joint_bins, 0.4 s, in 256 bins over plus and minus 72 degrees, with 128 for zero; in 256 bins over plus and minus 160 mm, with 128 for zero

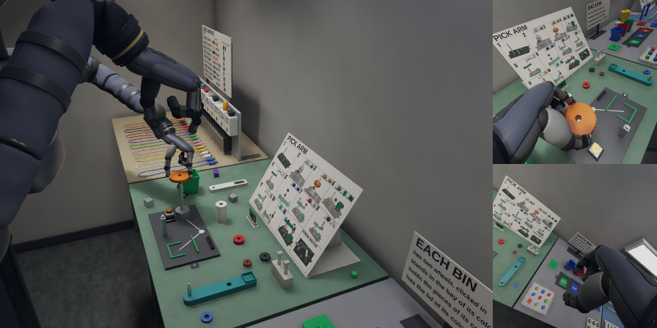R joints 93 70 -44 120 92 -103 37, 421 -301 557, 0 0 -100, 98 19 0, 23, tips 14 21 124, 15 74 125, 6 43 74, -10 40 66, -21 39 59. L joints 37 78 -67 120 76 -25 28, 416 227 182, -14 -45 -88, -95 31 0, 42, tips 17 -8 125, 15 -86 128, 7 -45 63, -10 -43 56, -22 -42 51. Torso joints 822. Base. Camera 426 -872 788, 17 87 -47, 98 -18 1

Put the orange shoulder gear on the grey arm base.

128 128 128 128 128 128 128 62 128 128 128 128 128 128 128 128 128 128 128 128 128 128 128 127 127 127 127 125 129 128 73 128 128 128 128 128 128 128 128 128 128 128 128 128 128 128 128 128 128 128
